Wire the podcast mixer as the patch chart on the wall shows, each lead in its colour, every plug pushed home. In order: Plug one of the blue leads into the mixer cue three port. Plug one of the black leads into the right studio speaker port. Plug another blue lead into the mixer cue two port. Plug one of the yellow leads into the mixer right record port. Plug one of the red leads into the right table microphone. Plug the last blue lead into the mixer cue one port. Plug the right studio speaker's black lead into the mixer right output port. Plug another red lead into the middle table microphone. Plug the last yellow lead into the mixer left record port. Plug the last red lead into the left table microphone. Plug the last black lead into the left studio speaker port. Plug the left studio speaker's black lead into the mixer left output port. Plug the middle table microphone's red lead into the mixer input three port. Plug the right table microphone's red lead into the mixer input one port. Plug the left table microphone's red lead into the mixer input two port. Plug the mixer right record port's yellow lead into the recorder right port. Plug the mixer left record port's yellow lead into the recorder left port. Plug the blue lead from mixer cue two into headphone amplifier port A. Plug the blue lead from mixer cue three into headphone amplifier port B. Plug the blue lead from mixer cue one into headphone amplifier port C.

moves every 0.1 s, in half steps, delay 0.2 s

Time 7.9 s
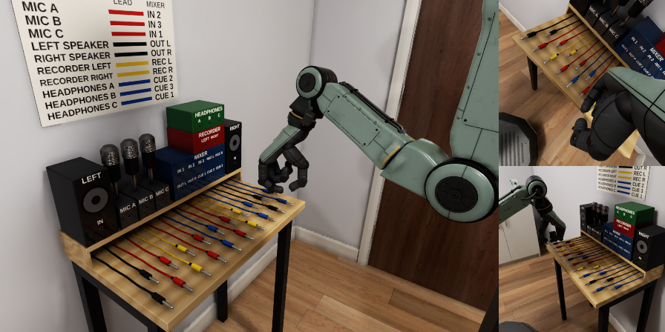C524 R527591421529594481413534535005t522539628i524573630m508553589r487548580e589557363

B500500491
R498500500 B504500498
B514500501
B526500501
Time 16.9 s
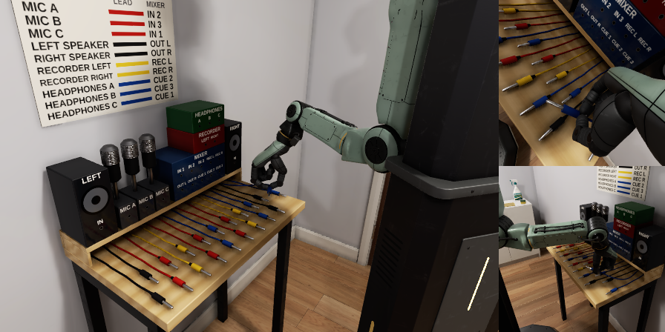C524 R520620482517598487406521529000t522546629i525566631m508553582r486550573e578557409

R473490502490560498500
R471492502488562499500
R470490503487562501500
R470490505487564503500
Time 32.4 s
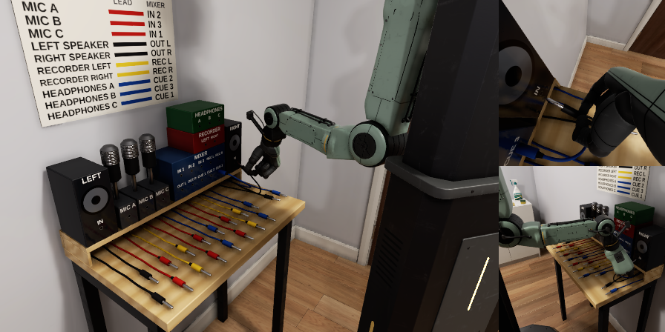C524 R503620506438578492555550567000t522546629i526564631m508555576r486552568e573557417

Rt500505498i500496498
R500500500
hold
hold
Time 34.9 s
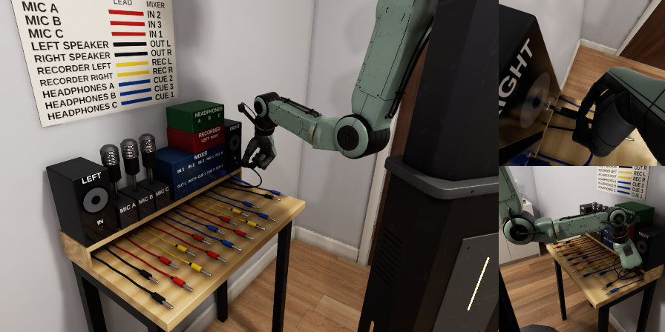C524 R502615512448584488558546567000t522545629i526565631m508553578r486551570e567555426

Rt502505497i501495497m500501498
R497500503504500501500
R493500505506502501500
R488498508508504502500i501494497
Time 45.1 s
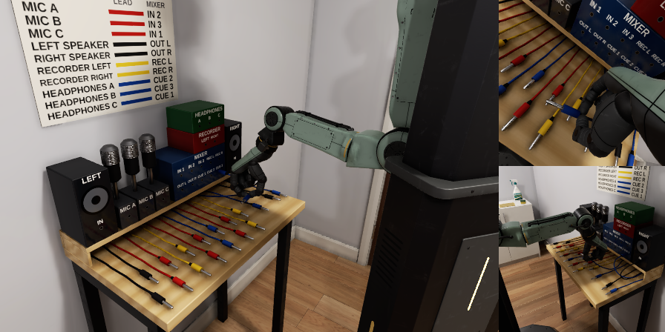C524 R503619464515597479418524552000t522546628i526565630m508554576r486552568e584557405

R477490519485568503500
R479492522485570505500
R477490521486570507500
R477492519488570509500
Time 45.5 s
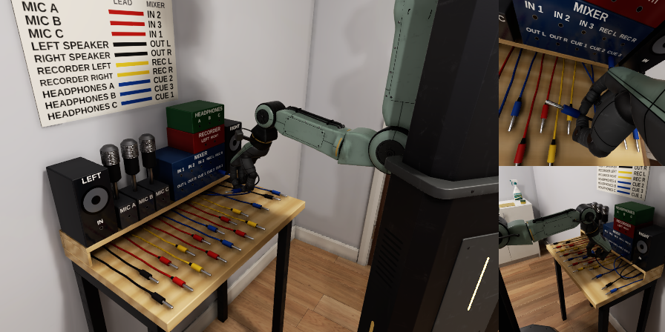C524 R498616468500594465453531583000t522546628i526565630m508554576r486552568e581557408

R479494518489570512500
R482498516489570512500
R484504517489568512500
R486512517491566512500
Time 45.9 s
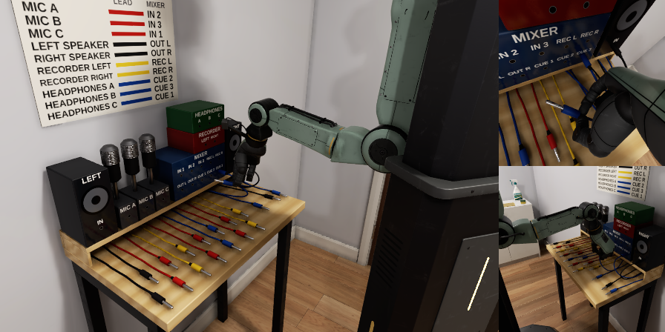C524 R492614472473589463499539592000t522546628i526565630m508554576r486552568e578557410

R486520515494564515500
R484524515498558516500
R483530511501548513500
R484530509504538509500
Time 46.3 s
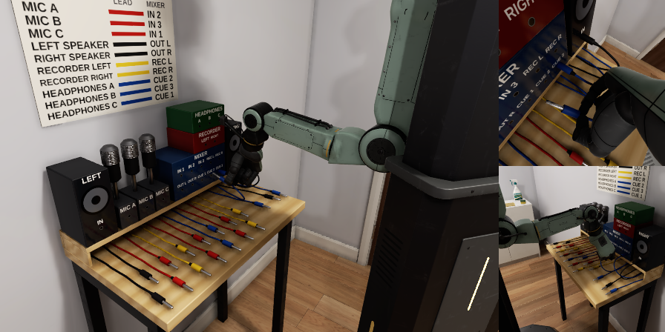C524 R487617477448582477540547579000t522546628i526565630m508554576r486552568e577557411

R488526506505526507500
R493516505503516505500
R495508503502508502500
hold
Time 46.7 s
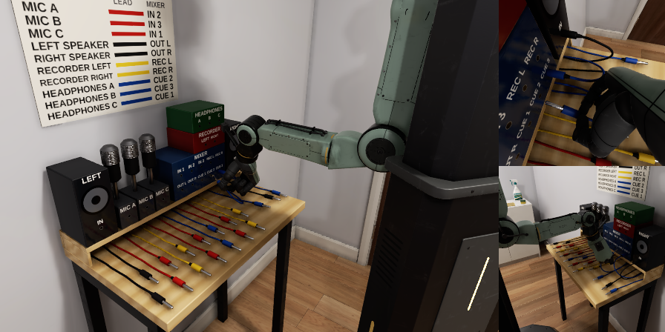C524 R484623480437578496557549565000t522546628i526565630m508554576r486552568e576557412

hold
hold
hold
hold
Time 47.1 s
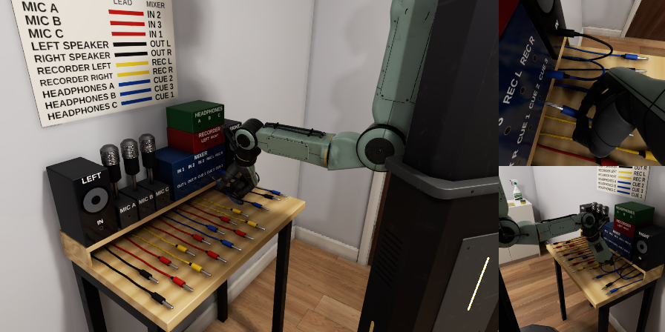C524 R483624480436577499559550564000t522546628i526565630m508554576r486552568e575557412

hold
hold
hold
hold
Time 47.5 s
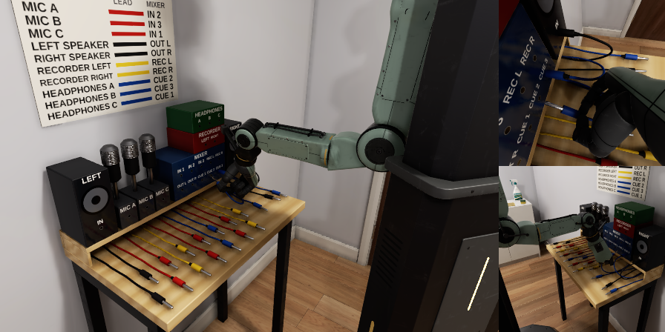C524 R483624480437577499559550564000t522546628i526565630m508554576r486552568e575557412

hold
R497502503
R496504507500502500500
R493504511
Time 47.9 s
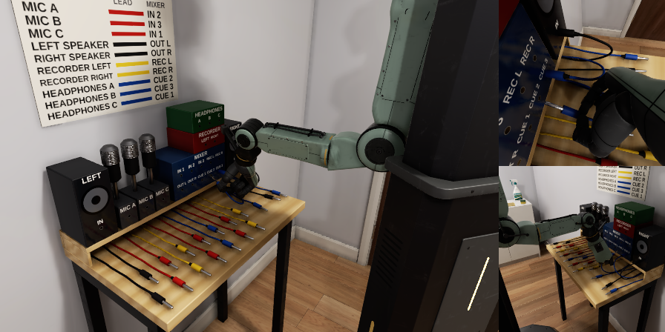C524 R483624480437577499559550564000t522546628i526565630m508554576r486552568e575557412

R491504512
R490502510
R490498508
R490498508
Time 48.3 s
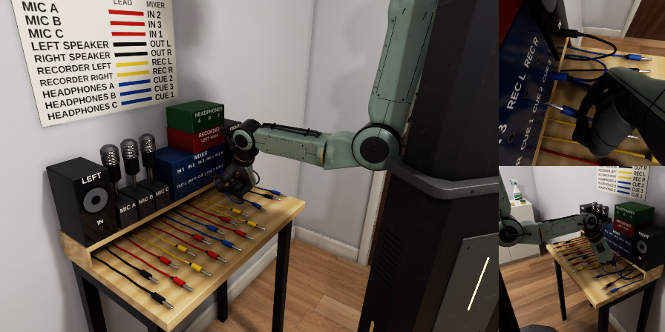C524 R481625482437577499560550563000t522546628i526565630m508554576r486552568e573557414

R492500506
R494496507501498496500
R496488507502496492500
R499482506502494490500
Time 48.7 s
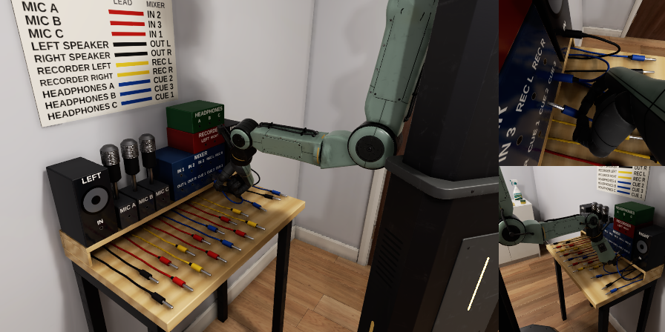C524 R480625484437578499560549563000t522546628i526565630m508554576r486552568e571557415

R498478508505492487500
R500474508506492485500
R498472508504492482500
R498472508504492482500
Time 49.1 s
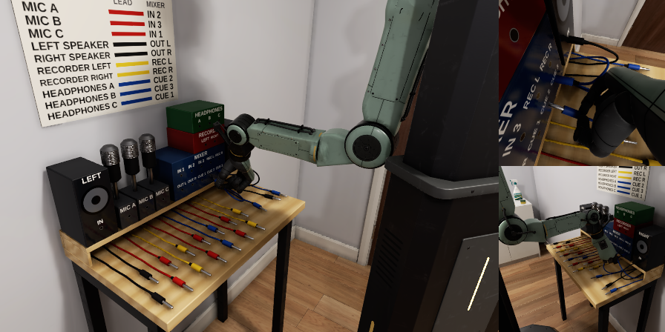C524 R481622484444583499561543566000t521546628i526565630m508554576r486552568e570557416

R498472508506492485500
R499478506505494489500
R499484504502496490500
R500490502
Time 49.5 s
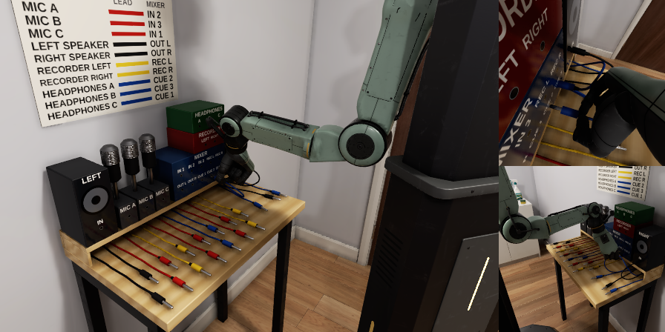C524 R483618485454589498562533571000t522546628i526566631m508554576r486552568e567556417

R500494502
hold
hold
hold
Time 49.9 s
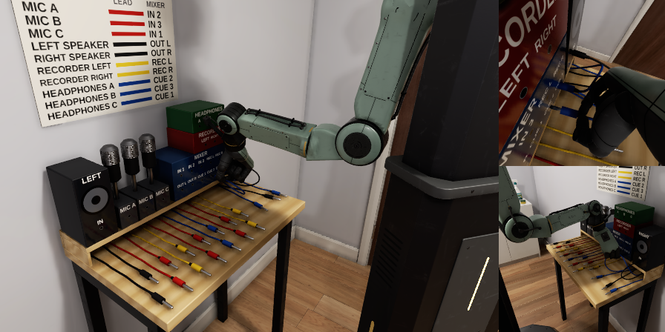C524 R483616485457590498563531571000t522546628i526565631m508554576r486552568e565556418

hold
hold
hold
hold
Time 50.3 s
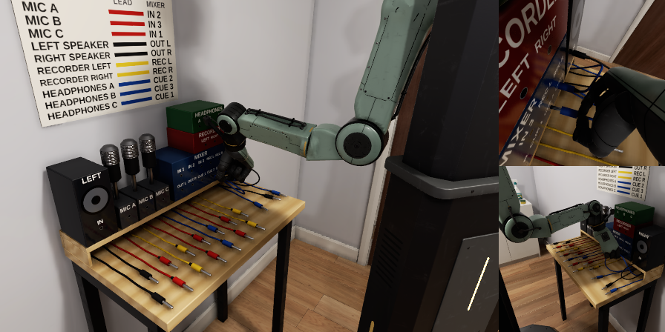C524 R483616485457590498563531571000t522546628i526565631m508554576r486552568e565556418

hold
hold
R495498503507500497500
R491498504516502493500
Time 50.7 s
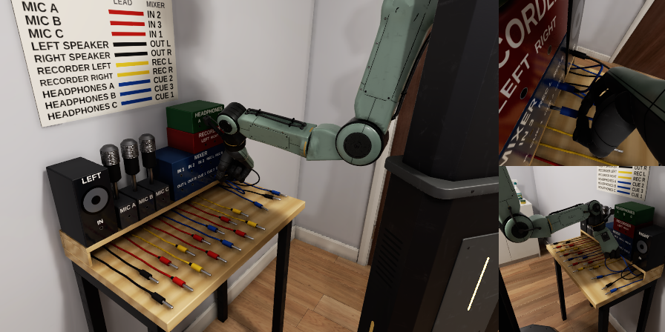C524 R483616485457590498563531571000t522546628i526565631m508554576r486552568e565556418

R486496507523502491500
R482496508527502490500
R479496512522500493500
R476494513517500498500
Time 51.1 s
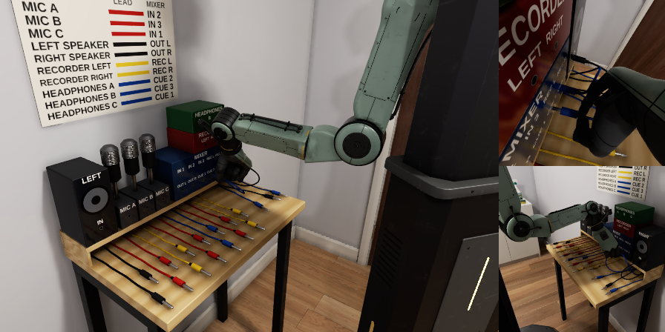C524 R482617486462592510565519574000t521546628i526565630m508554576r486552568e564556418

R472492516512500503500
R471494520507500506500
R471494518
R474494517503498503500
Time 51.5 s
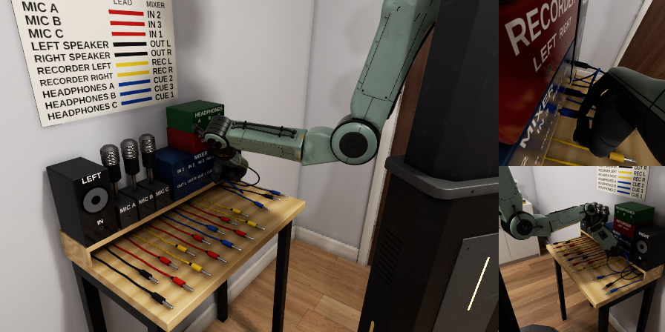C524 R479617488464591520566510574000t521546628i525565630m508554576r486552568e561555418

R476494515
R476492515
hold
hold
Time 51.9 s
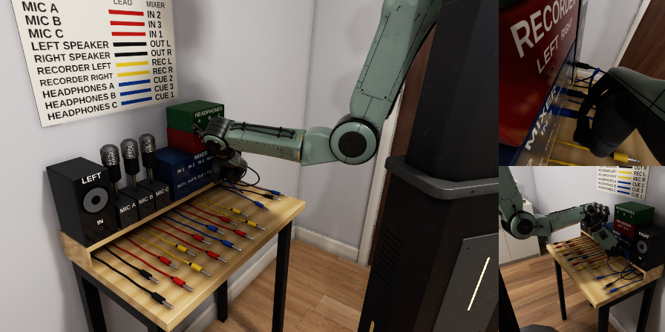C524 R479617489463590522567510573000t521546628i525565630m508554576r486552568e560555418

R478492514t502508496i501492496m500500501r500499500
R483492511t502502498i500498498m500499506r500498505
R488492506t502496500i499505500m500498508r500499507
R496492501t502493501i499508501m500499511r500498510
R500494498500496500500t501493501i499508501r500498508
R507496495t501494501i499507501m500500506
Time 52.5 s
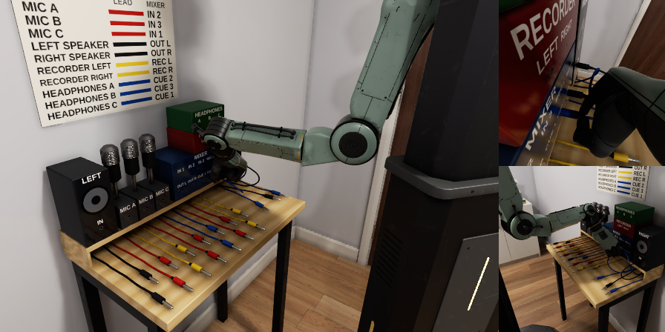C524 R479616489462590522567510574000t521545628i525567630m508553581r486550572e561555418

R512492494t500498500
R516488493m500500501
R521482490t500501500
R524476485498496500500
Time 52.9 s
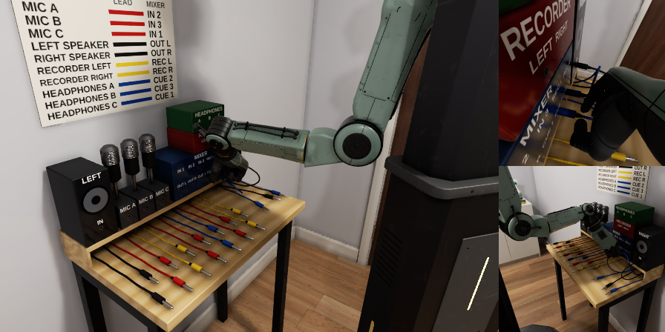C524 R480616487462590521566511574006t522538629i524574630m508552590r486548580e563556417

R532472479494488501500i500499500
R539472474487480503500i500498500
R546476469480466506500
R548482468474454504500
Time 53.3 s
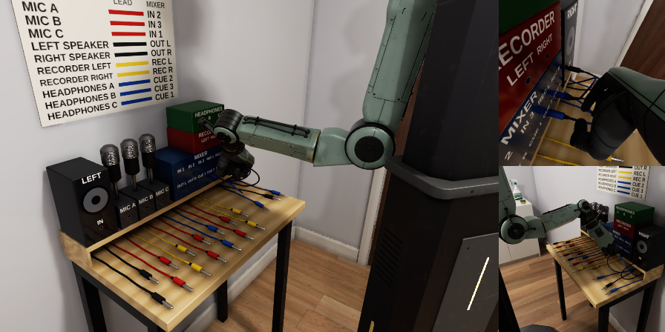C524 R485610484461590518563512577006t522539629i523576631m508552590r486548580e570557414

R542488469475448500500
R533494473481446496500
R524500477485444493500
R515504481492440490500
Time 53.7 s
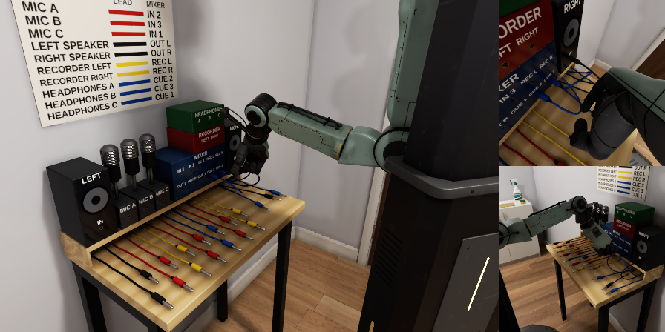C524 R495606476457590489535528589005t522539629i524574631m508552589r486548580e584557407

R510508482497436487500
R510508484499434487500
R508508483503432488500
R506508483505430489500
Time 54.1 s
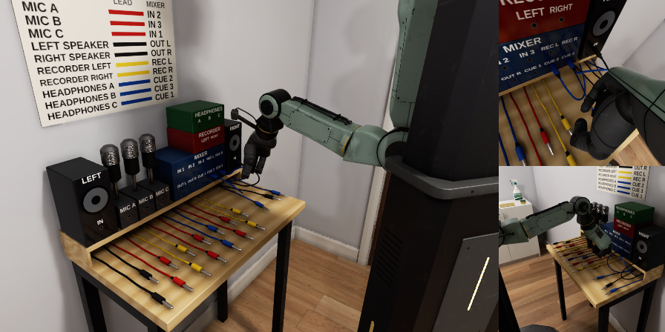C524 R499607470475591466495534594005t522539629i524574631m508552589r486548580e584557405

R506508481505430487500
R507508479507430487500
R505510479508430492500
R504510481511430496500
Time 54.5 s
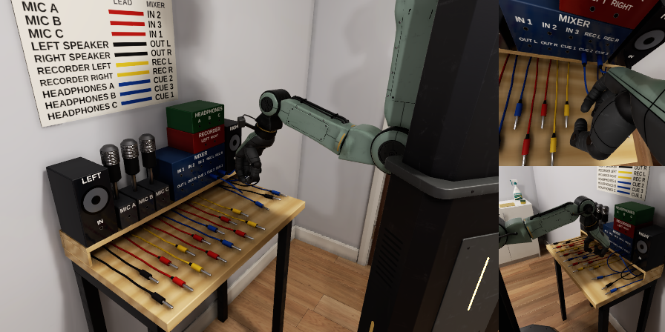C524 R502609466504593463450534580005t522539629i524574631m508552589r486548580e582557407

R502512484512430503500
R497516485511430507500
R495518487510430510500
R492518488507432514500
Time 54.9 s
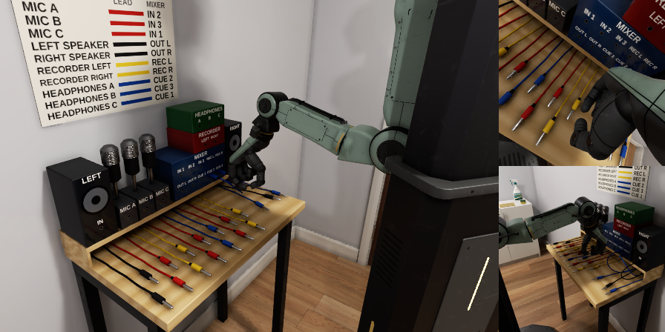C524 R504611462523595479416531546005t522539629i524574631m508552589r486548580e582557407

R492518490504434517500
R492518492502434517500
R494518490500434516500
R494526490498434518500
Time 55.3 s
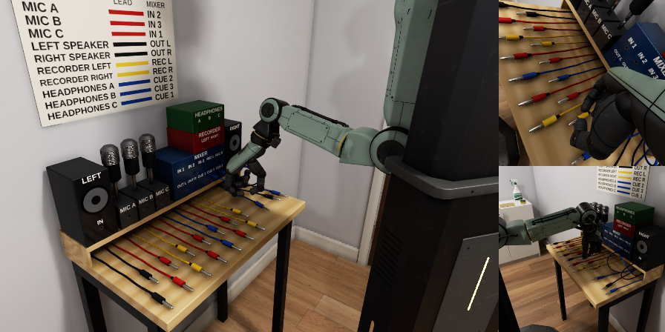C524 R502615460520598497402520498005t522539629i524574631m508552589r486548580e581557407

R494534492494436515500
R495538495493442513500
R497538495493450511500
R498532498494462507500
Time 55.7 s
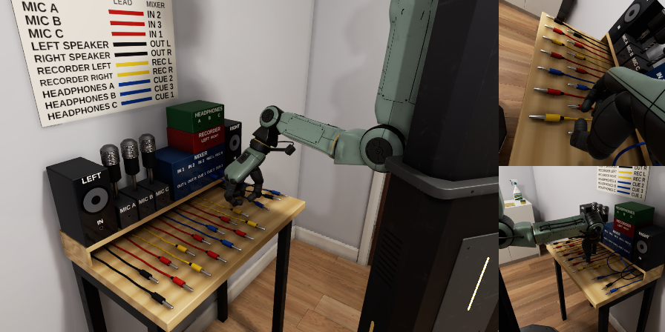C524 R500621458507600503414508450005t522539629i524574631m508552589r486548580e577557412

R498522498495476503500
R500510498498488502500
hold
hold
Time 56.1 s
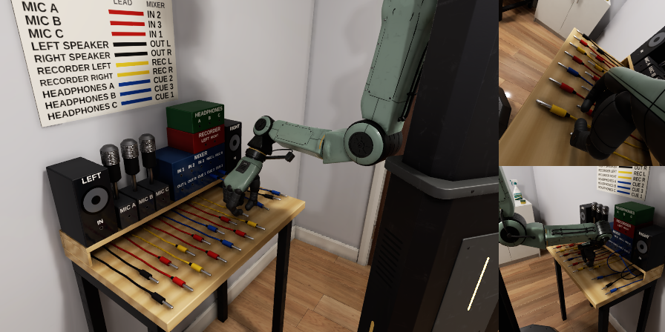C524 R499628457500600500432500426005t522539629i524574631m508552589r486548580e571556419

hold
R501508494500496500500
R505516487500488500500
R506524485500486500500
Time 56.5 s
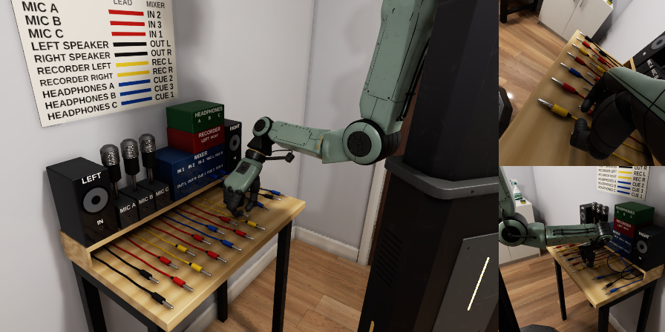C524 R499629457500600500434500425005t522539629i524574631m508552589r486548580e570556419

R505530487500486500500
R504526493
R502518498
R502508500500500500500
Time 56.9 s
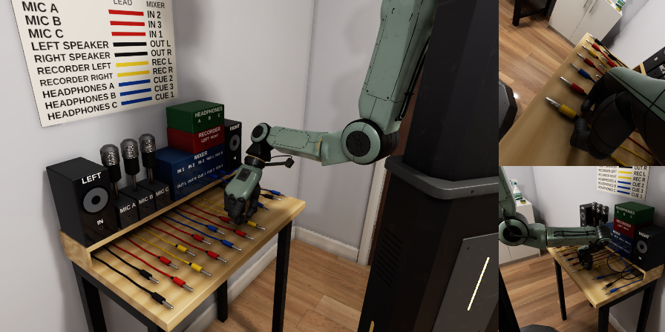C524 R501634454500600500441500419005t522539629i524574631m508552589r486548580e570556420

R500502500i500499500
hold
hold
Rt500501500i500498500
Rt500504500i501495500
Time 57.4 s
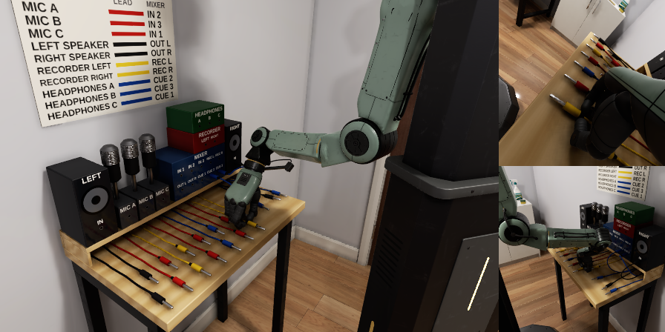C524 R501636454500600500442500419004t522539629i524573631m508552589r486548580e569556420

hold
Rt500504500i501495500
Rt500503500i500495500
Rt500503500
Rt500500499i500499500
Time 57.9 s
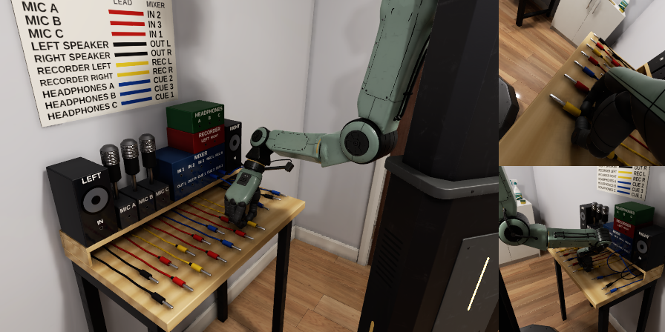C524 R501636454500600500442500419000t522543629i525568630m508552589r486548580e569556420

Rt501505497i501495497m500500498r500500498
Rt501509495i502492495m500499496r500500496
Rt501510495i502491495
Rm500500496r500500496
